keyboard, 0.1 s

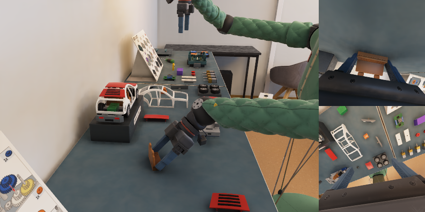R 122 149 1380, 0 100 0, 32 0 95, 110. L -4 467 718, -69 71 -14, 20 0 -98, 80. Camera 1336, 0 38 93, 100 -1 0

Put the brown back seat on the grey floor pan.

L> w1 z14
